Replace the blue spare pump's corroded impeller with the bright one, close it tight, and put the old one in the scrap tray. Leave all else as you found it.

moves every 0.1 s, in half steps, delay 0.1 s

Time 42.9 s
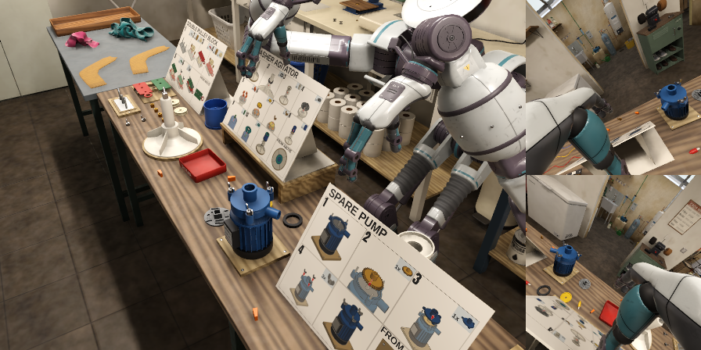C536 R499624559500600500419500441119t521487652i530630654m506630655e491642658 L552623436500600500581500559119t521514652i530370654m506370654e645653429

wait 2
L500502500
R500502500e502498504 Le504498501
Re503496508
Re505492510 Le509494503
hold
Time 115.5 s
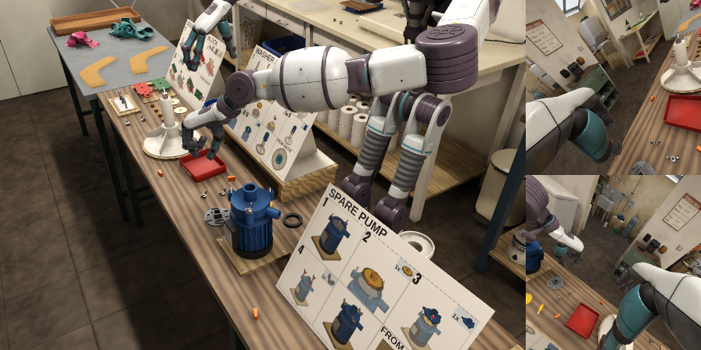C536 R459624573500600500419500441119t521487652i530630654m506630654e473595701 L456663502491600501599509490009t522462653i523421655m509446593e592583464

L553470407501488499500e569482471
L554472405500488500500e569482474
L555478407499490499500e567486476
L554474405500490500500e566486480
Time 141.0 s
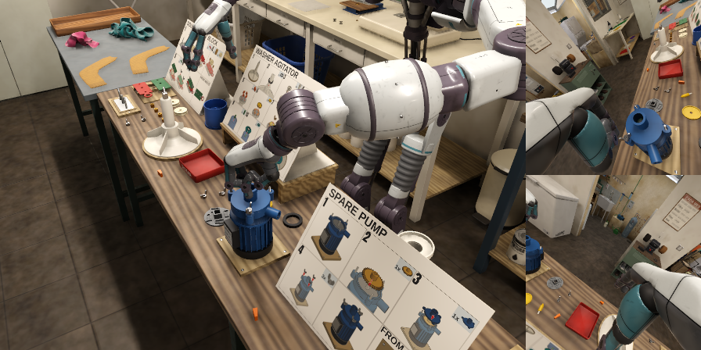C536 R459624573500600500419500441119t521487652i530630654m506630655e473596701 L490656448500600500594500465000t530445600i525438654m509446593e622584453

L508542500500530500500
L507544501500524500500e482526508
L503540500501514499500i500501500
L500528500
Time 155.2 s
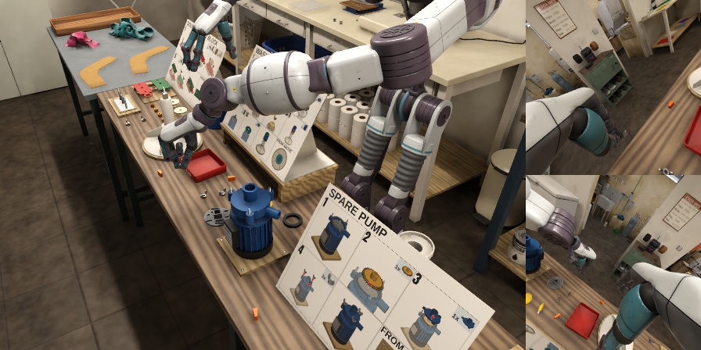C536 R459624573500600500419500441119t521487652i530630654m506630655e473596701 L436677509493600499599508512000t521454653i525436655m509444579e571587478

L499610499e489568523
L501604499e492564523
L503592497
L501572499499502501500
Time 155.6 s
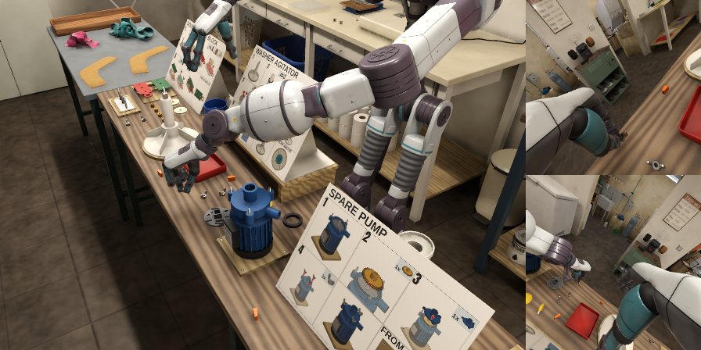C536 R459623573500600500419500441119t521487652i530630654m506630654e473595701 L435701509491600499599509511000t521454653i525436655m509444579e568603484

L504560498
L501542499t502489497i501505498
L501528499t502492498i500503499
L500514500m500500501
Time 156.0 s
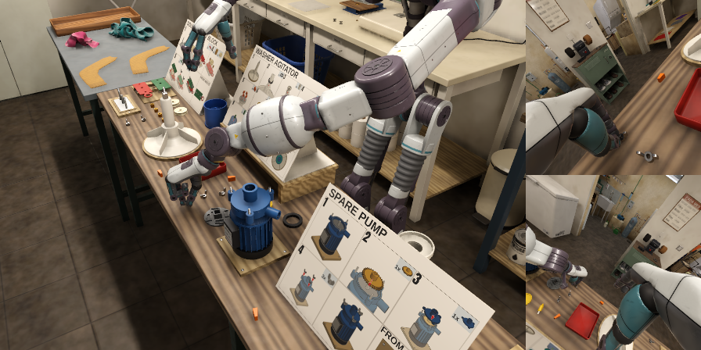C536 R459624573500600500419500441119t521487652i530630654m506630654e473595701 L435710509491600499599509510000t521454653i525436655m509444579e567609486

Lm500501502
Lt502490497
Lt502491497
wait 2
Ri502500500m501500500 Lt502491498
Ri503500500m502500500
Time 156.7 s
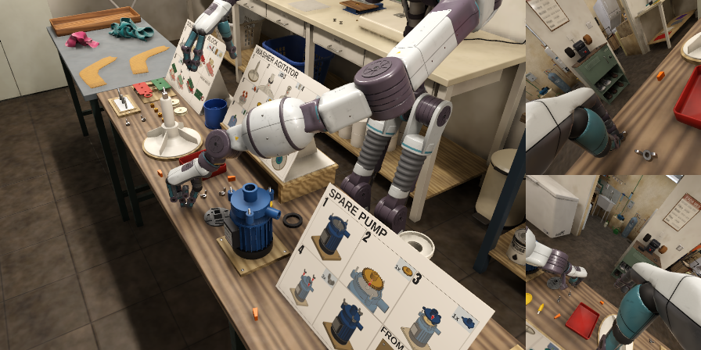C536 R459624573500600500419500441119t521487652i530630654m506630655e473595701 L435711509491600499599509511000t521455653i525436655m509445581e567610487

Ri503500500m503500500
hold
hold
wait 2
Rt500501500i500496501m500498500 Lt501493498i500502499
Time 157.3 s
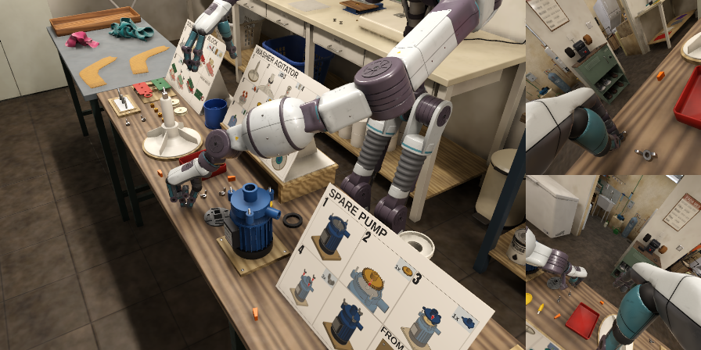C536 R459624573500600500419500441119t521486652i533629654m509630654e473595701 L435711509491600499599509511000t521455654i525436655m509445581e567610487

Rt500505501i500492501m500495500 Lt500498499i500501500
Rt500508501i500490501m500492500 Lt500501500i500499500
Rt500510501i500490500m500490500
Rt500510501i500490500m500489500 Li500499500
Rt500510500i501490500m500489500 Lt501500500i499497501
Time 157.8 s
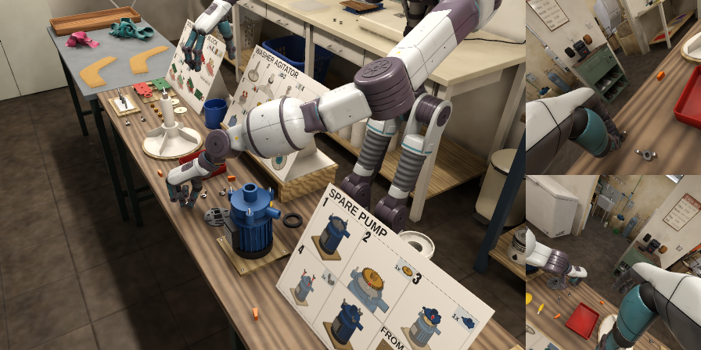C536 R459624573500600500419500441105t522495653i533618655m509622654e473595701 L435711508491600499599509511000t520457654i525436655m509445581e567610487

Rt500511500i501490500m500489500 Lt501502500i499494502
Rt500510500i500490500m500489500 Lt501506500i498487502m500501504
Rt500510500i500489500m500489500 Lt501510499i498482501m500500507
Rt500510500i500489500m500489500 Lt501512499i499487500m500500508
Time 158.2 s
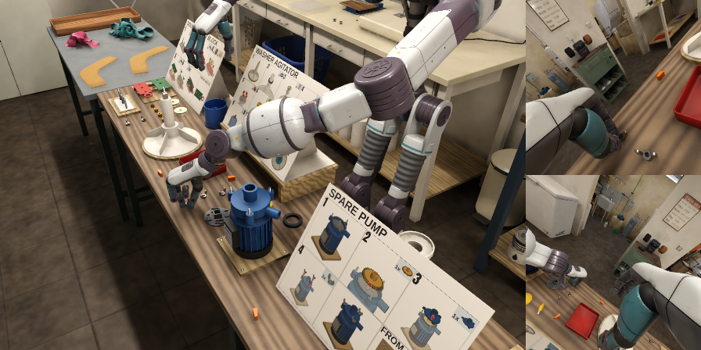C536 R459624573500600500419500441078t522508653i534605655m509608654e473595701 L435711509491600499599509511000t521459654i524432656m509446582e567610487

Rt500510500i500495500m500489500 Lt500510499m500500507
Rt500510500i500495500m500495500 Lt500502500i500500498m500500503
Rt500502500m500495500 Lt500498500m500500503
Rt500502500 Lt500496500
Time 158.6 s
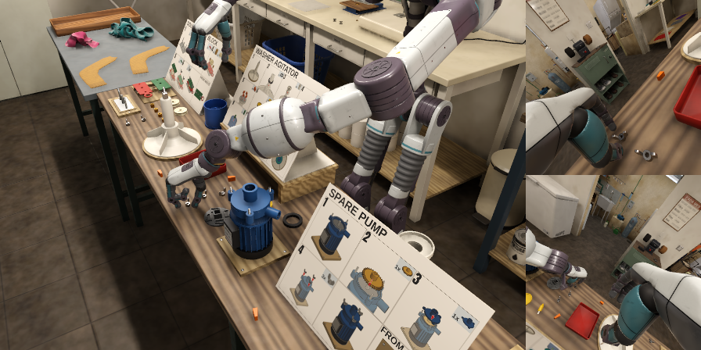C536 R459624573500600500419500441053t522521654i534594655m509595654e473595701 L435711508491600499599509511016t522470653i524421655m509446591e567610487

Rt500502500i500497500m500498500 Lt500497500
Rt500512498i499494499m500495499 Lt500497500
Rt500502500i500500499m501500500 Lt500497500
Ri500502500m500501500 Lt500497500
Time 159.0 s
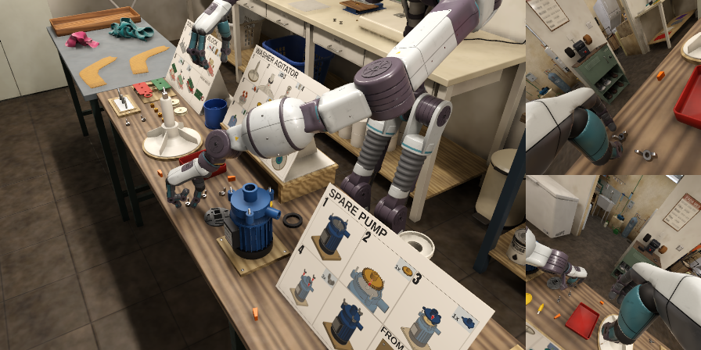C536 R459624573500600500419500441046t522524653i534590655m509591654e473595701 L435711508491600499599509511012t522466653i523421655m509446592e567610487

hold
Rm500501500
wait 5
L500498500
L500496500
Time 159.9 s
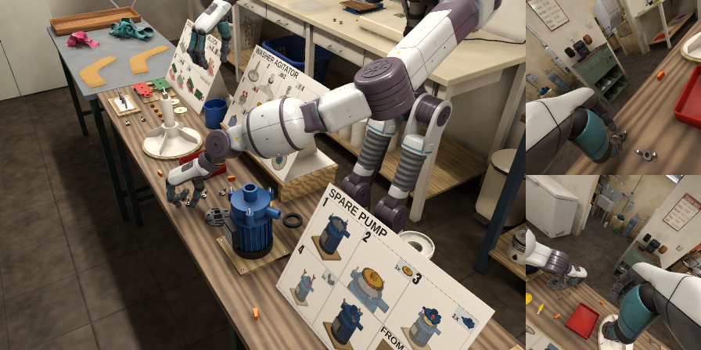C536 R459624573500600500419500441048t521524653i534592655m509592654e473595701 L435711508491600499599509511009t522463653i523421655m509446592e567610487

L500482500
L500464500e500472489
L500438500500502500500e504454482
L501420501501504499500e505444477
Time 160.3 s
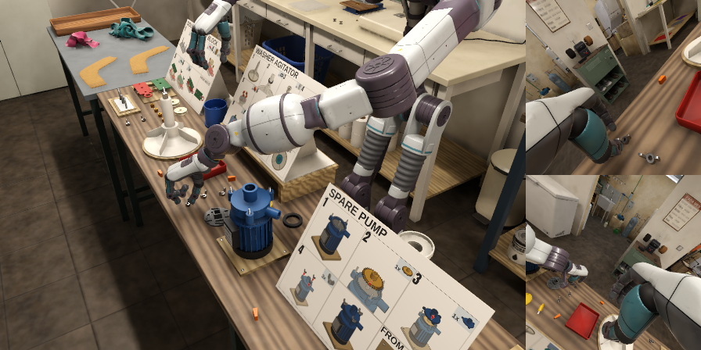C536 R459624573500600500419500441048t521524653i534592655m509592654e473596701 L435705509491600499599509510009t522463653i523421655m509446592e567607486

L501404501501506499500e508436474
L501394501501510499500e509430476
L500386500500512500500e511426477
L501390499500512497500e511430480
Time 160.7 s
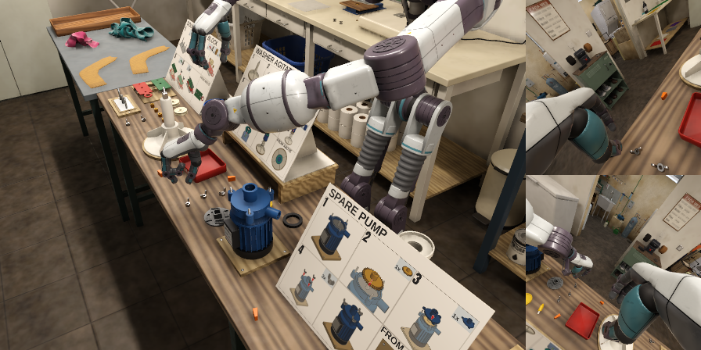C536 R459623573500600500419500441048t521524653i534592655m509592654e473595701 L435685509491600499599509505009t522463653i523421655m509446592e569595480

L501432501501508499500e505458489
L500476500501504499500
L500500500
hold
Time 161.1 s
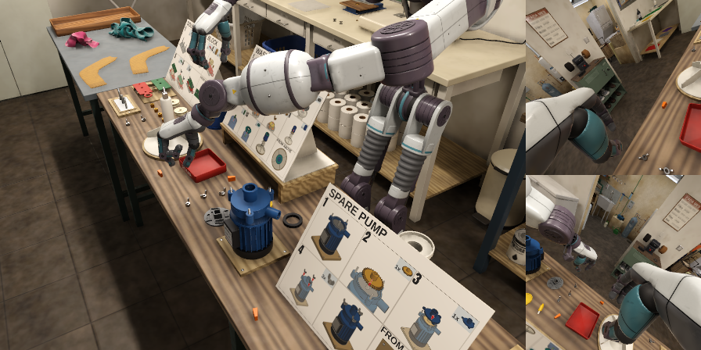C536 R459624573500600500419500441048t521524653i534592655m509592654e473595701 L436673509491600500600509500009t522463653i523421655m509446592e571585478

hold
Re499482504
Re497466509
Re497458509 L500500500
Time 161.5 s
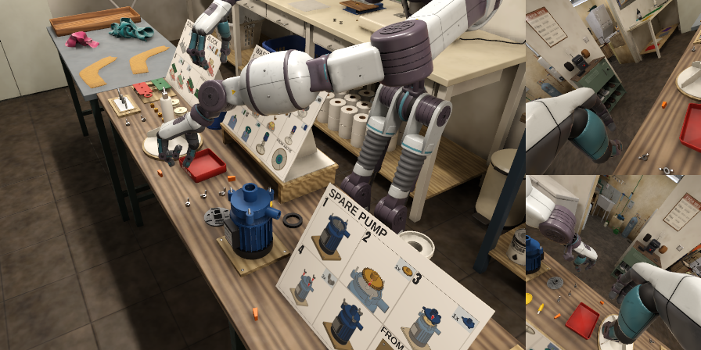C536 R459624573500600500419500441048t521524653i534592655m509592654e473594702 L436673509492600500600508500009t522463653i523421655m509446592e571585478

Re499460510
Re500460508
Re500462506
Re500462506
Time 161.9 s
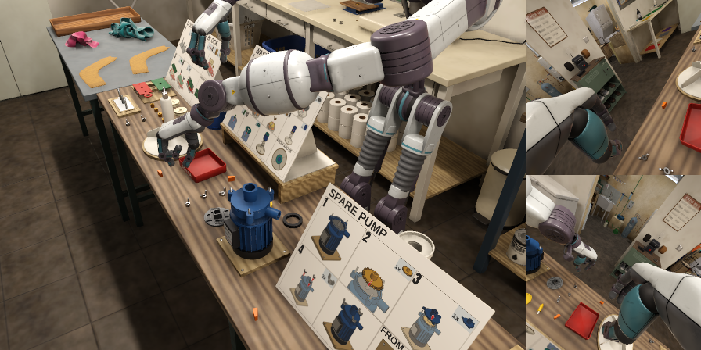C536 R459624573500600500419500441048t521524653i534592655m509592654e473586703 L435673509492600500600508500009t522463653i523421655m509446592e571585478

Re500462506
Re500462506
Re502464504
Re502464504
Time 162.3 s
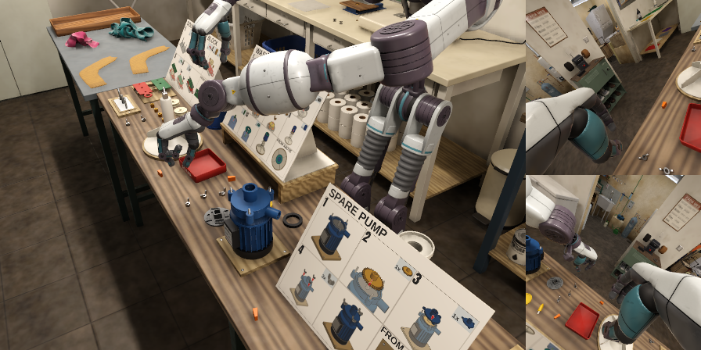C536 R459624573500600500419500441048t521524653i534592655m509592654e473576704 L436673509492600500600508500009t522463653i523421655m509446592e571585478

Re503462503
Re501464501
Re501464501
Re503464500
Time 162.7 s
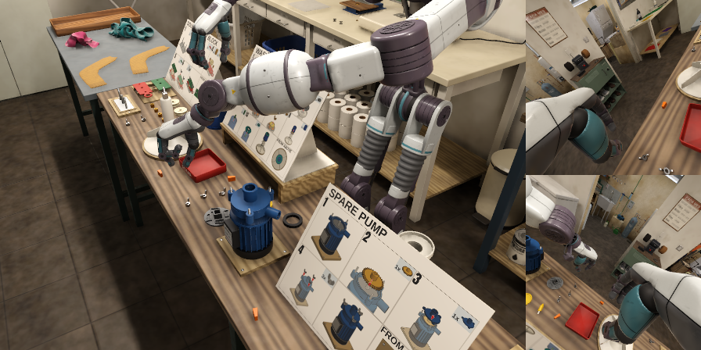C536 R459624573500600500419500441048t521524653i534592655m509592654e473568705 L436673509492600500600508500009t522463653i523421655m509446592e571585478

Re503466500
hold
hold
hold
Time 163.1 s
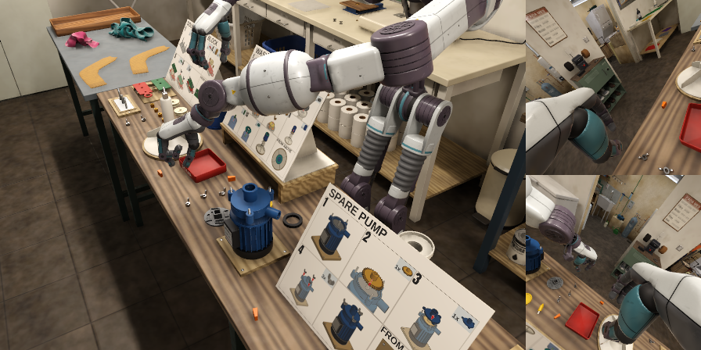C536 R459624573500600500419500441048t521524653i534592655m509592654e474564705 L436674509492600500600508500009t522463653i523421655m509446592e571585477

hold
hold
R510510466 L506456494500506500500
R519518430 L514414483500512500500
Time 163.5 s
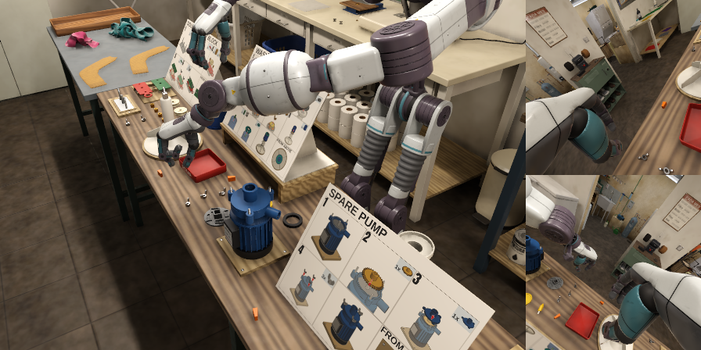C536 R459624572500600500419500441048t521524653i534592655m509592654e474564705 L436673509492600500600508500009t522463653i523421655m509446592e571585478

R527524402499500501500e465492398 L531404458500514500500e546448466
R528530392e467494386 L556438438501516499500e562466457
R531530389500500503500e471500382 L570462420501516499500e578486450
R530528390e477506382 L577480416501518499500e584504450
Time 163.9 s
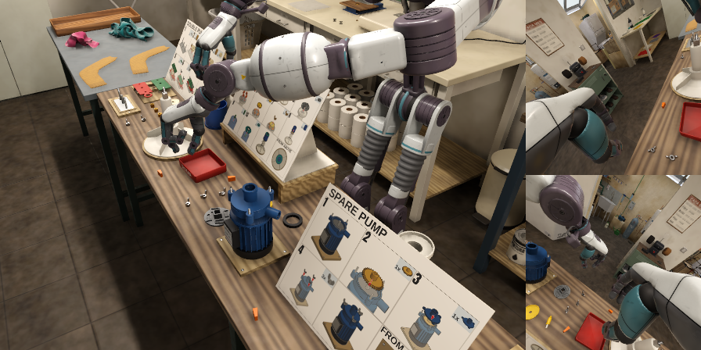C536 R464629552500600500419500441048t521524653i534592655m509592654e467563686 L444656500492600500599508489009t522463653i523421655m509446592e580577471

R531528392497500503500e484508383 L580490416501518499500e585512454
R530528393 L580492416501518499500e585516459
R531528394497500503500 L580494416501518499500e583520465
R530528393 L578498417501518499500e578524470
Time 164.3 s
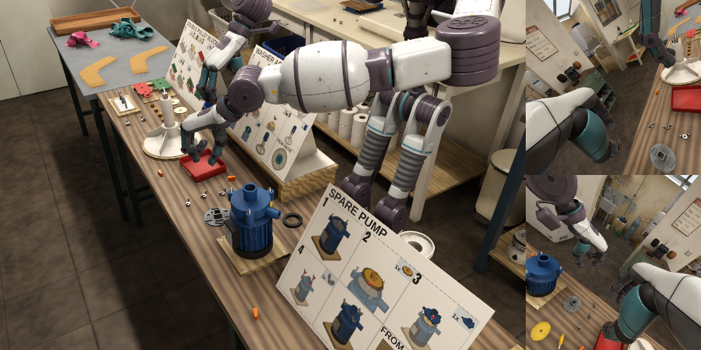C536 R470635530499600499419498441048t521524653i534592655m509592654e464565661 L460654482492600501597508477009t522463653i523421655m509446592e597578461

R530530393497500503500 L577498416501516499500e573524475
R531530394497498503500 L575498414501516499500e569524480
R530526393496498504500 L577494413501518499500e565520484
R530528393 L580494416501518499500e560516486
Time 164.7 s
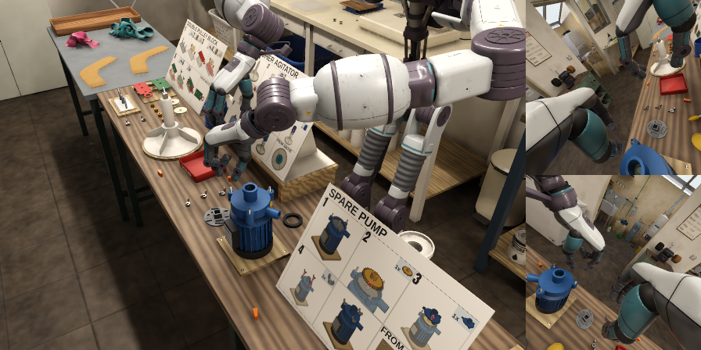C536 R477642504497600498420496441048t521524653i534592655m509592654e466569631 L478653463492600503593508464009t522463653i523421655m509446592e616584455

R531530392497500503500 L578494417500516497500e558514489
R531530392 L577494416500514497500e552510492
R530530393497500503500 L578496414501514499500e548508493
R527528399 L578496414500514500500e544506495
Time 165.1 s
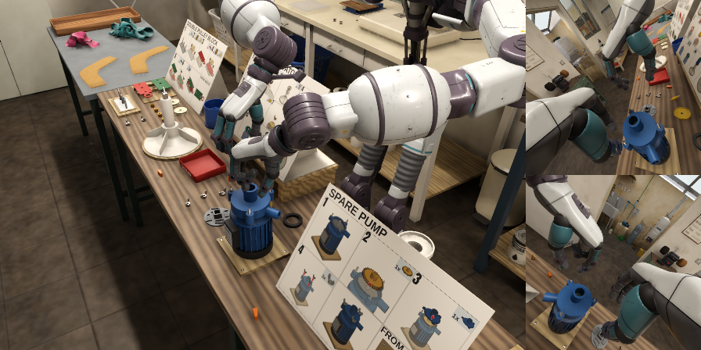C536 R483647484496600498420495441048t521524653i534592655m509592654e471572614 L492652448493600503589508455009t522463653i523421655m509446592e625586453

R523526414497500503500 L576498417499512499500e537506496
R518524434 L571496422500510497500e530504498
R510522457 L560496433500510497500e521502498
R504520476 L548496446e516500498
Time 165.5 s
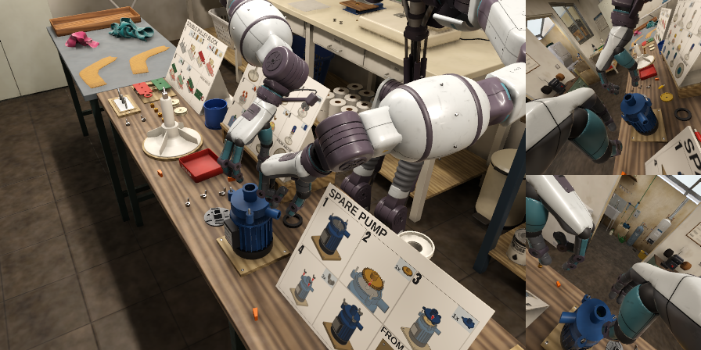C536 R488653467495600497420494441048t521524653i534592655m509592654e480578594 L509651429493600504584508447009t522463653i523421655m509446592e635587452

R500512492 L533498462500504497500e510500498
R500502497 L525498474e507498498
L514500488500502500500
hold
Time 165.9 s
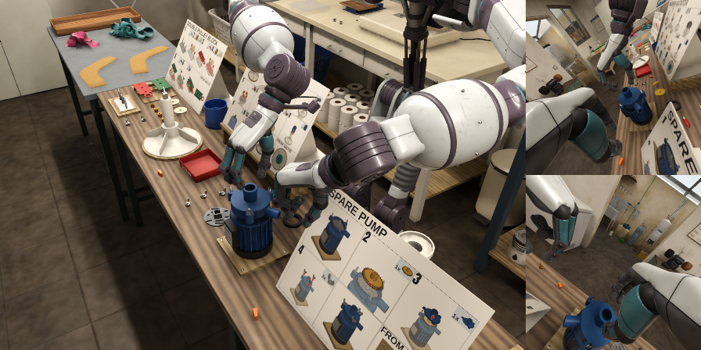C536 R488655465495600496420494441048t521524653i534592655m509592654e481579593 L515651424494600504583507445009t522463653i523421655m509446592e637587452

L500500500
hold
hold
hold
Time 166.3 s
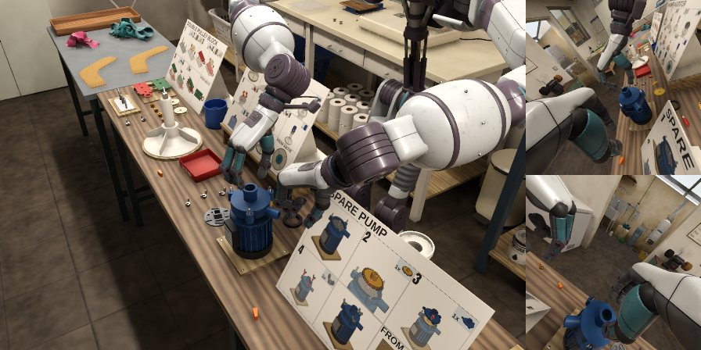C536 R488655465495600496420493441048t521524653i534592655m509592654e481579593 L515650423494600504583508445009t522463653i523421655m509446592e637587452

hold
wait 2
L499500501t499501501i500498501m500500501
Lt499511503i500486503m499499511
Lt499529503i504468503m498482542
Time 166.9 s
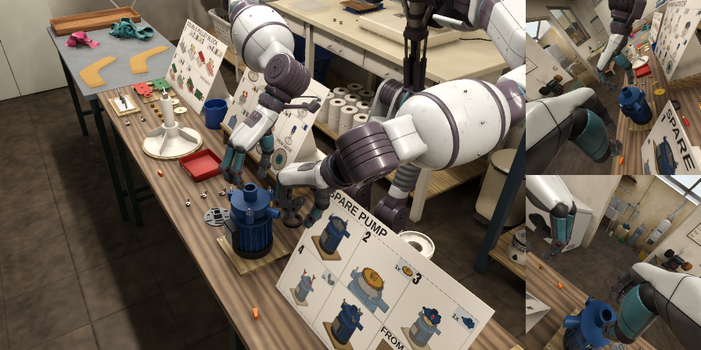C536 R488655465495600496420493441048t521524653i534592655m509592654e481579593 L515650424494600504583507445011t522464653i523419655m509446593e637587452

Lt500542499i508461500m497448557
Lt501537496i508467496m501431545
Lt501524496i507480496m502450519
Lm503473502
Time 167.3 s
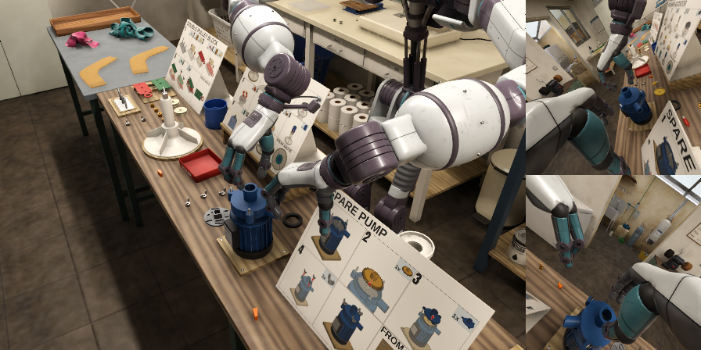C536 R488655465495600496420493441048t521524653i534592655m509592654e481579593 L515650424494600504583507445104t521507653i531378656m507388655e637587452

Lt500504499m501488499
hold
hold
Lm500499500
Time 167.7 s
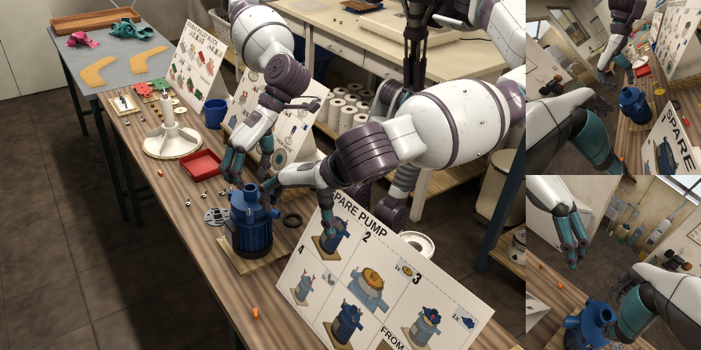C536 R488655465495600496420493441048t521524653i534592655m509592654e481579593 L515650424494600504583507445119t522514652i534370654m509370654e637587452

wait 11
R500504500 Lt500497501i500502501m500501500
R500526500 Lt500491501i500507501m500505500
R500546500 Lt500488501i500510501m500508500
R500550500 Lt500488500i500511500m500510500
R499536499 Lt499489500i500510500m500510500
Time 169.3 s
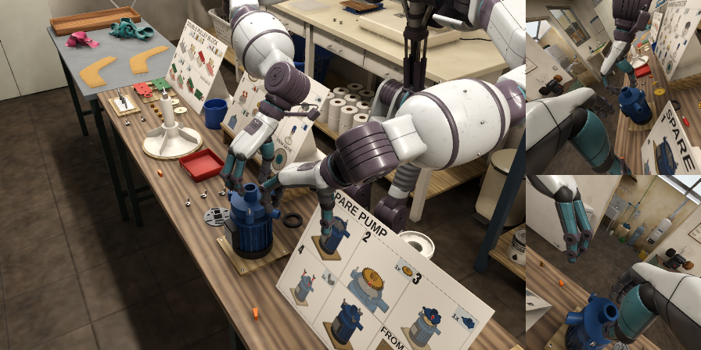C536 R488661465495600496420494441048t521524653i534592655m509592654e481582593 L515651424494600504583507445105t522503653i534380655m509376654e637587452

R497520500 Lt499490500i500510500m500511500
Lt500489500i500510500m500511500
Lt500489500i500510500m500511500
R501500501 Lt500489500i500511500m500511500
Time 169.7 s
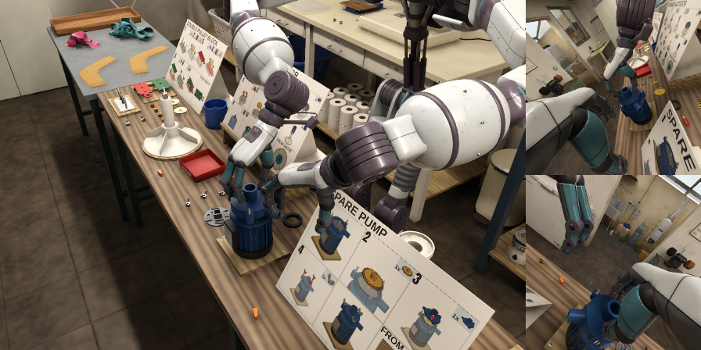C536 R488665465495600496420493441048t521524653i534592655m509592654e482584592 L515650424494600504583507445075t521488653i534394655m509392654e637587452

Lt500489500i500511500m500511500
Lt500491500i500511500m500511500
L501500499t500491500i500511500m500511500
Lt500492500i500511500m500511500
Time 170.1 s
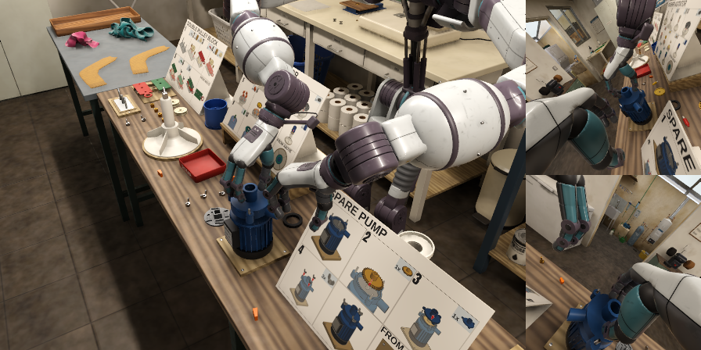C536 R488665465495600496420493441048t521524653i534592655m509592654e482584592 L515650424494600504583507445049t521476653i534408655m509406654e637587452

Lt500491500i500506500m500511500
Lt500493500i500506500m500504500
Lt500497500m500504500
Lt500501500i500501500m501500500
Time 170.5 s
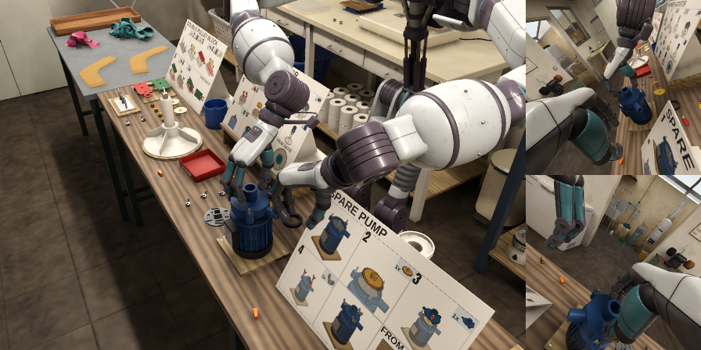C536 R488665465495600496420493441048t521524653i534592655m509592654e482584592 L515650423494600504583507445032t521468653i534416655m509415654e637587452

Lt500497499i500503499m500503499
Rt500504500i500496500m500497500 Lt500498500i500501500m500502500
Rt500506500i500495500m500495500 Lt500497500i500502500m500501500
Ri500495500 Lt501494499i499503500m500502500
Rt500505500i500495500m500495500 Lt501500500i500500499m500500501
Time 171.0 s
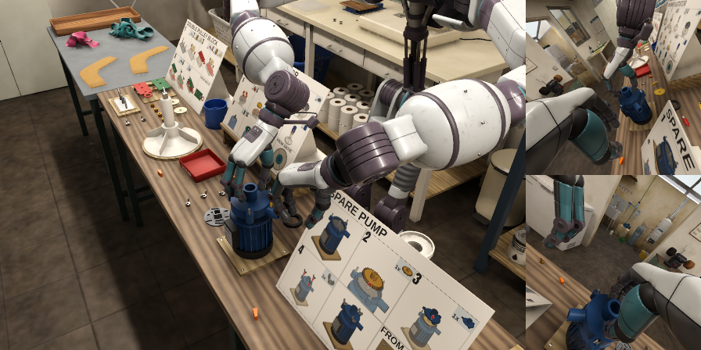C536 R488665465495600496420493441040t522528653i534588655m509589654e482584592 L515650423494600504583507445027t521466653i534419655m509417654e637587452

Rt500504500i500495500m500495500 Lt500502500i500498500
Rt500504500i500494500m500495500
Rt500505500i500494500m500495500
Rt500505500i500499500m500495500
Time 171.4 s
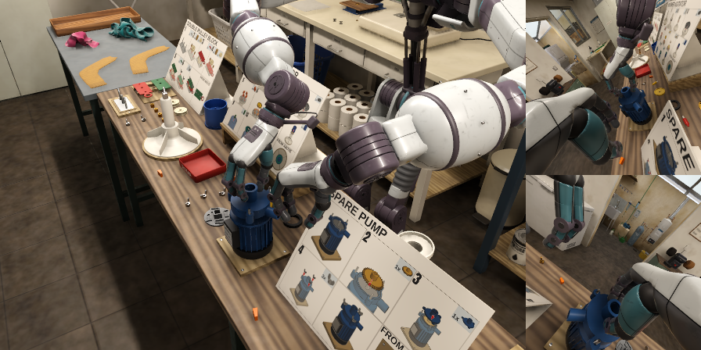C536 R488665465495600496420493441031t522532654i534583655m509583654e482584592 L515650423494600504583507445028t522466653i534418654m509417655e637587452

Rt500500499m500499500
Rt501510497i499493498m500496498
Rt501519495i499488497m499492497
Rt502520495i498488497m499491497
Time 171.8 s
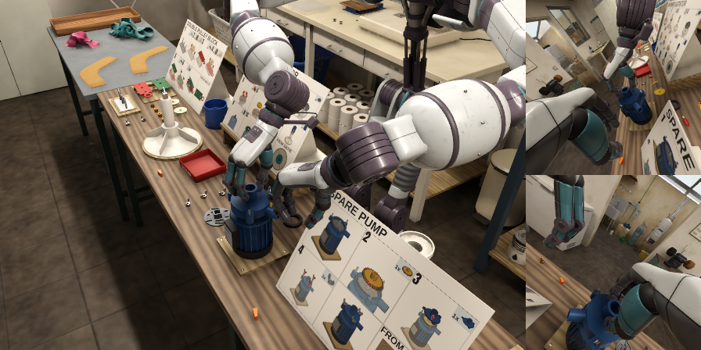C536 R488665465495600496420494441025t522535653i534581655m509581654e482584592 L515650423494600504583507445029t522466653i534418655m509417655e637587452

Rt502519495i498489497
hold
Rt502516495i499490497m500493497
hold
R500490500
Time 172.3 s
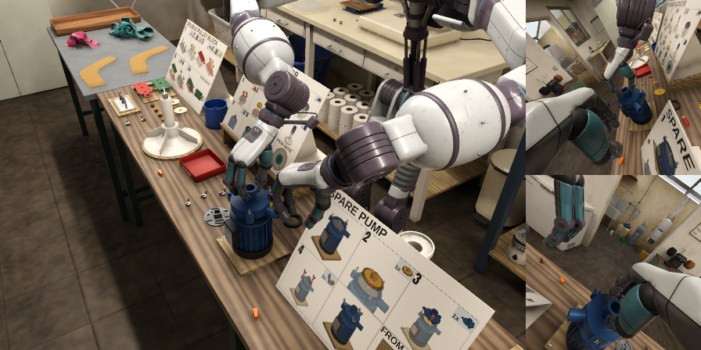C536 R488665465495600496420494441020t521539652i534578654m508579654e482584592 L515650423494600504583507445029t522466653i534418655m509417655e637587452

R500478500t502517495
R500466500t502519494m500492497
R500466500t503522493i497488496m500491496
R501472501t503525492i497486496m500489496
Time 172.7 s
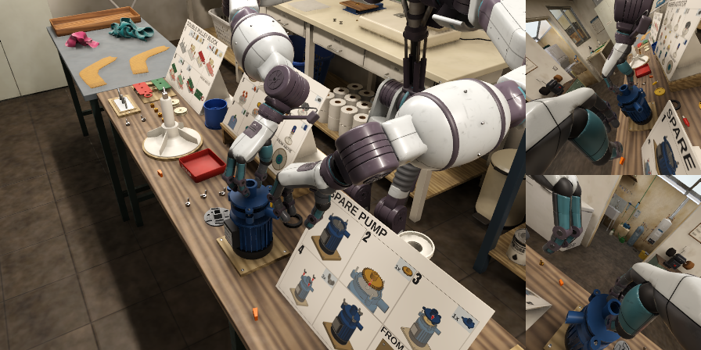C536 R488660465495600496420493441022t521537653i535579654m508579654e481581593 L515650423494600504583507445029t522466653i534418655m509417655e637587452

Rt503527491m500488495
hold
R500498500i497484495
hold
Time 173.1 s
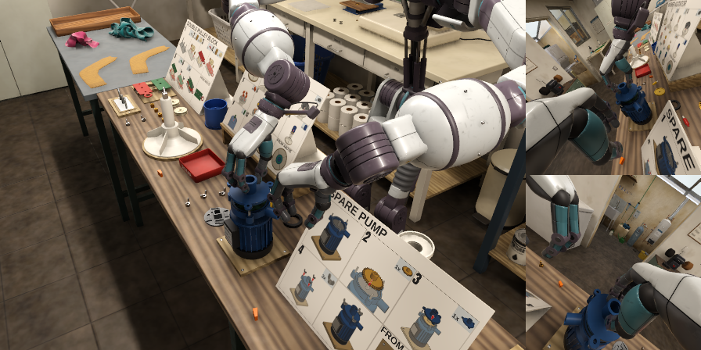C536 R488659465495600496420494441023t521537653i535580655m508580654e481581593 L515651423494600504583507445029t522466653i534418655m509417655e637587452

R492486512 L491502516
R480468533 L472506545
R461458556 L454512572e482500502
R443462575 L443512589499500499500e475498504
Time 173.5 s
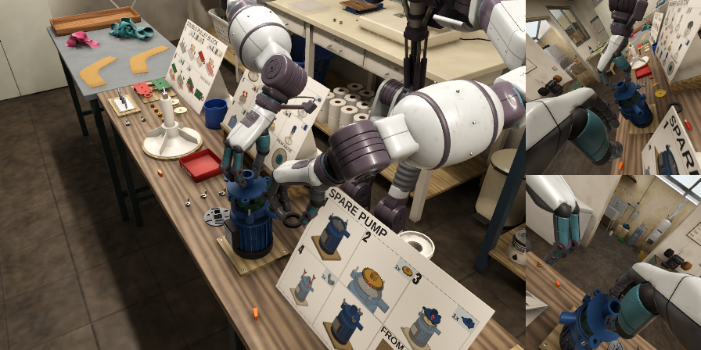C536 R484654471494600496420493441023t522537653i535580655m508580654e477577599 L510652431494600504583507445029t522466653i534418655m509417655e635588452

R433472585 L439512594e469500504
R433476588 L439514594e466504504
R434478587500500500500 L443516589e463506504
R436476585 L444514585e461504507
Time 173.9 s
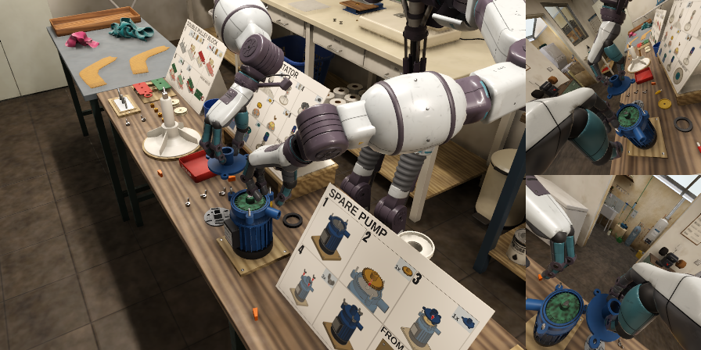C536 R470649489494600496420493441023t521537653i535580655m508580654e469574619 L497655450495600503583506445029t522466653i534418655m509417655e628588453

R436474585 L451514575e463504507
R436474588 L459514563e466506507
R436478588 L472516545e476508505
R436476585 L481514529e485508505
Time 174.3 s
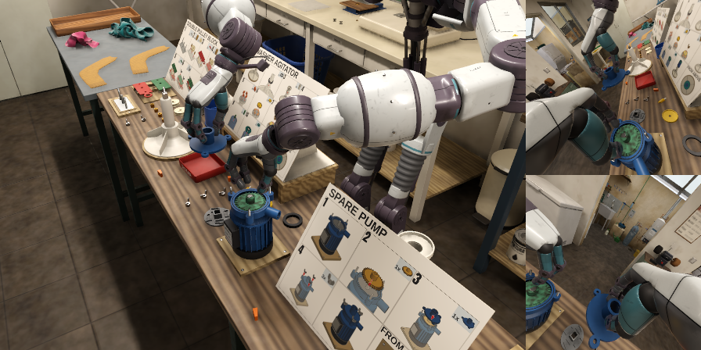C536 R458645505494600496420493441023t521537653i535580655m508580654e465571634 L489658463495600503583506445029t522466653i534418655m509417655e622588454

R436474585 L493512513e493506502
R436474585 L499508504e499504501
R436476585
R437474587
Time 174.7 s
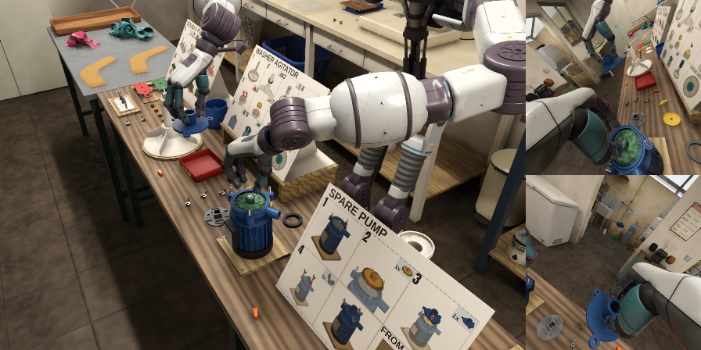C536 R443640525494600496420493441023t521537653i535580655m508580654e463568658 L487660465494600503583507445029t522467653i534418655m509417655e620589455

R436476588
R434476587 L501502501
R436474585
R437474584e513490576
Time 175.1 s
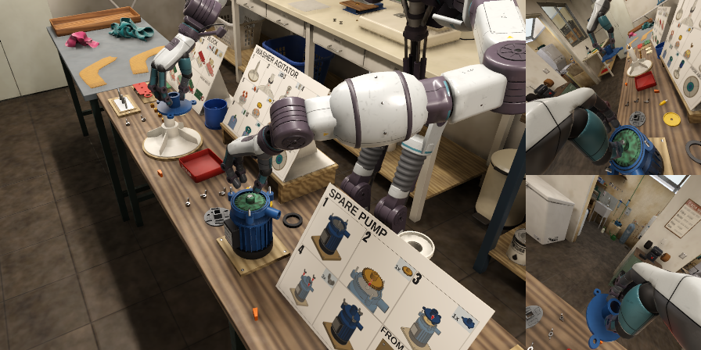C536 R431636541494600496420493441023t522537653i535580655m508580654e464568672 L487660465494600503583507445029t522466653i534418655m509417655e620590455

R437476584e516490573
R436474585e517494569
R436474585e519496567
R440478584e517498558
